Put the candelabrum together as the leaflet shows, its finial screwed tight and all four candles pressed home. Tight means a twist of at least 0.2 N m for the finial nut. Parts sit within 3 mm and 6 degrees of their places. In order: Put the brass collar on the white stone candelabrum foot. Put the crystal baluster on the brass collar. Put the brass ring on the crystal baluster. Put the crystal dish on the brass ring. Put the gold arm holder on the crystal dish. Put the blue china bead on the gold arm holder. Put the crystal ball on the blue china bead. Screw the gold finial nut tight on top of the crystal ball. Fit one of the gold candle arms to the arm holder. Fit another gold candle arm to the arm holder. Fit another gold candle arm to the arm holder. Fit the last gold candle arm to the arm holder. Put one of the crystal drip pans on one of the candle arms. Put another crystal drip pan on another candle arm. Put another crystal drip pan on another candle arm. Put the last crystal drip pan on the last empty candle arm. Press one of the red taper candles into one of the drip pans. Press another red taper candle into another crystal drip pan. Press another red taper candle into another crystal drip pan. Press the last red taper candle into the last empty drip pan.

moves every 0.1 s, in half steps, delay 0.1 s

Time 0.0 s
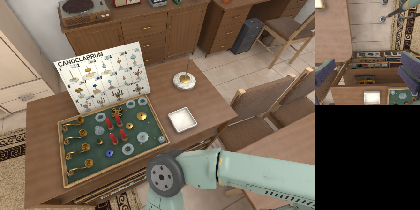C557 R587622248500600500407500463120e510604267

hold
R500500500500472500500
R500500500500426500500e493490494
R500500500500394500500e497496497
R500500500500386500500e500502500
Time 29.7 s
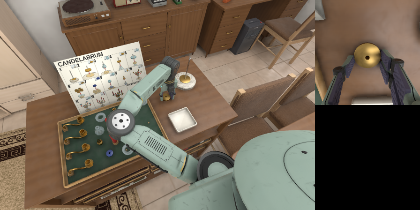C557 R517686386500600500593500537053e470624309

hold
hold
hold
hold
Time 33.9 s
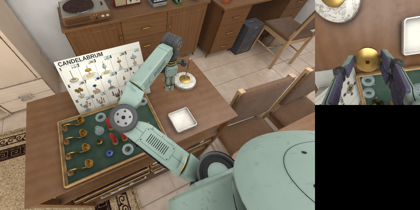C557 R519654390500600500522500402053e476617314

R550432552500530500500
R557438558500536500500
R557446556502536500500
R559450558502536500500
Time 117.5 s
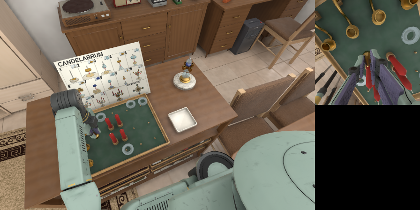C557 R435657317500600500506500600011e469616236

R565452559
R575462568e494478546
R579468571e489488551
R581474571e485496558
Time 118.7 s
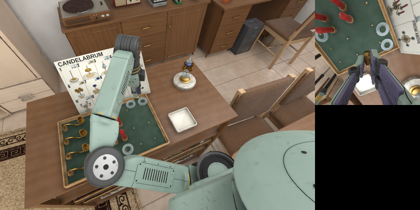C557 R482639360500600499506501600011e468605276

R582476573
R580476573
R579478571e533486583
R583476572e530506595
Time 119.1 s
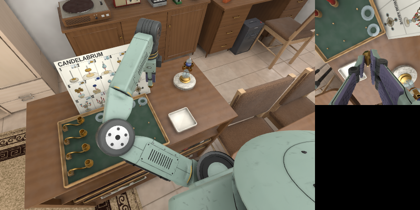C557 R499634375500600499506501600011e474600293

R580478573e536508596
R580478573e550496589
R581478571e560486581
R581476571e567488578
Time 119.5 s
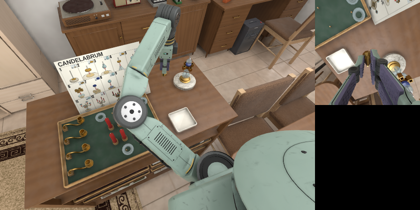C557 R515630390500600499506501600011e484600312

R580476573
R580480573
R581482571
R581484571
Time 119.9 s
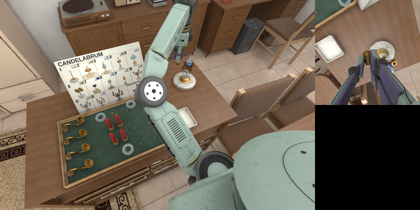C557 R532625405500600499506501600011e501599329

R579490571
R568502562
R553512549
R526518528
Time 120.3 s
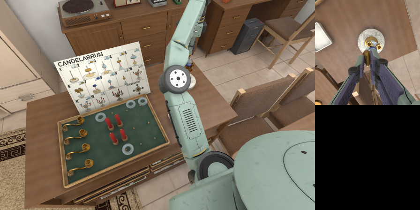C557 R546625418500600499506501600011e519601340

R510522512
R500522502
R500520500
R500518500
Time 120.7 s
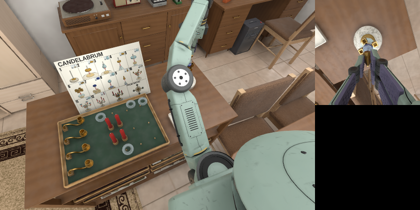C557 R547630419500600500506500600011e518602341

R500514500
R498508500
hold
R500500500
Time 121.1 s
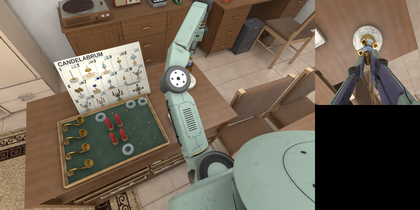C557 R548632420500600500506500600011e517603341

hold
R500500500
R500506500
R500512500500508500500
R500510502500546500500
R500504500500586500500
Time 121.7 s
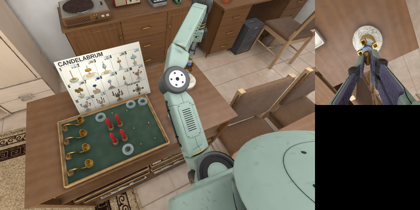C557 R548633420500600500518500598011e516604341

R500504500500610500500
R500504500500616500500
R500504500500616500500
R500504500500616500500
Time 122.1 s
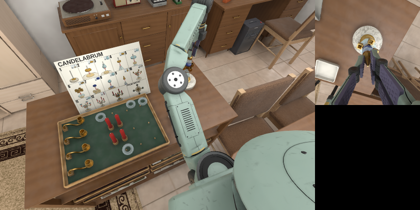C557 R548633420500600501583500556011e516606342

R500504500500616500500
R500504498500614502500
R500504498500616502500
R500504498498614500500
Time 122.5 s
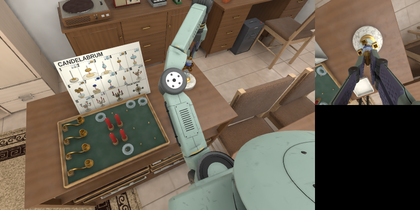C557 R548633420500600501598501479011e515607343

R500504498498616500500
R500504498498616500500
R500504498500618502500
R498504498500618500500
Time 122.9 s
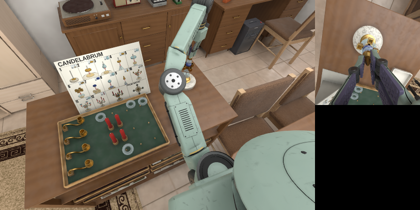C557 R548633420500600501552501414011e515609344

R498504498498618500500
R498504498498614502500
R498504498500614502500
R498504498500614502500
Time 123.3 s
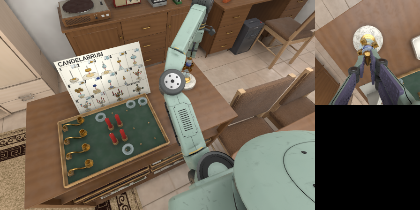C557 R548633420500600501473501404011e515610344

R498504498498616502500
R498504500498618502500
R498504500498616500500
R498504500500618500500
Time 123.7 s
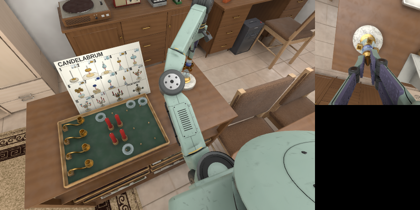C557 R548633420500600501411501455011e515611345

R498504500500614502500
R498504500500610502500
R498504500500572502500
hold
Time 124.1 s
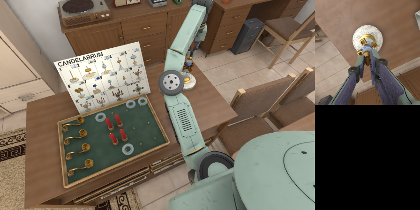C557 R548633420500600501403500522011e515612345

hold
hold
R498504500498500500525
hold
hold
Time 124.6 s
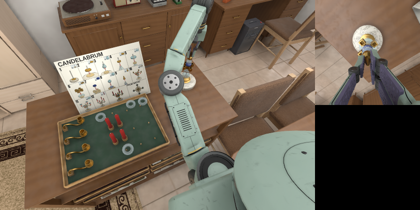C557 R548633420500600500403500524013e515612345

hold
hold
hold
R500500500500476500500
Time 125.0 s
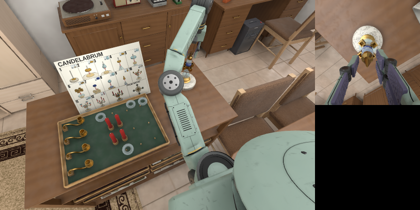C557 R548634420500600500403500524036e515612345

R500502500500432500500
R500502500500398500500
R500504500500386500500
R500504500500382500500
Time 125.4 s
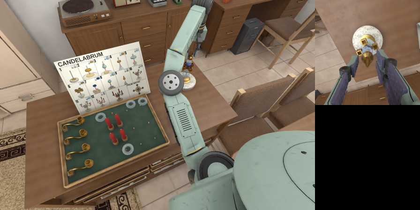C557 R548634420500600500404500473036e515612345

R500502500500386500500
R500502500500382500500
R500502500500384500500
R500502500500386500500
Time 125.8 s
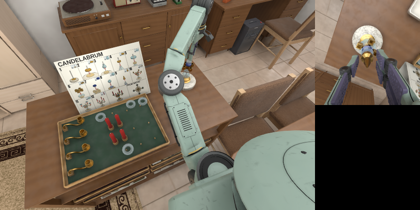C557 R548635420500600500454500411036e515611344

R500502500500386500500
R498502500500386500500
R500504500500382500500
R500502500500384500500
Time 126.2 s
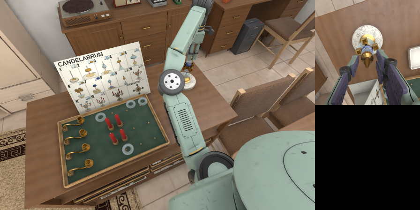C557 R547635420500600500533500406036e514609343

R500502500500382500500
R500502500500382500500
R500502500500384500500
R500502500502382500500
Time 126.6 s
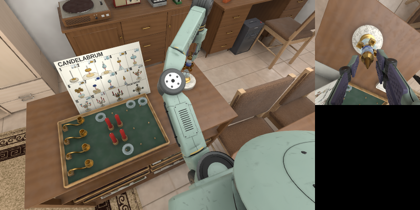C557 R548636420500600500592500461036e515608343

R500502500502384500500
R500502500500384500500
R500502500500382498500
R500504500500382498500
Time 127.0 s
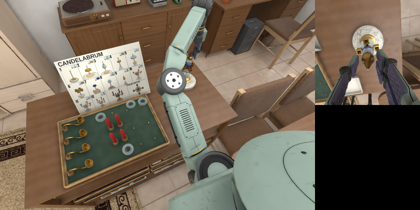C557 R548636420500600500591500542036e514606341

R500502500500386500500
R500502500500386500500
R502502500500384500500
R498504500500384500500
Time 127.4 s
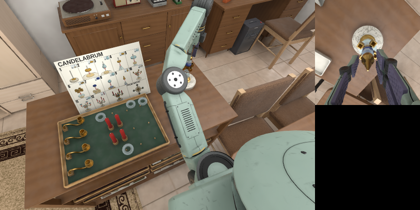C557 R548637420500600500531500595036e515603340

R500502500500384500500
R500502500500386500500
R500502500500384500500
R500502500500410500500
